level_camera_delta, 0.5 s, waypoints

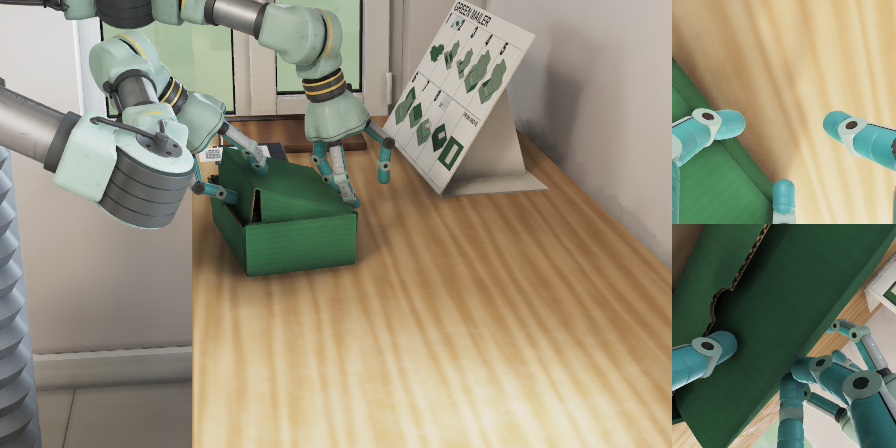R -122 454 1467, 66 70 29, 64 -72 28, 31, tips 0 -45 146, 8 11 148, -6 10 148. L 31 493 1513, 29 95 10, 91 -31 29, 63, tips 0 40 146, 34 -20 147, -35 -20 147. Base. Camera 1355, 0 34 94, 100 0 0

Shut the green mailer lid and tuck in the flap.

R501500500491496520485t500503500i498497499m502498499 L500502499500500500502t500500500i501495501m501500500 B500500500
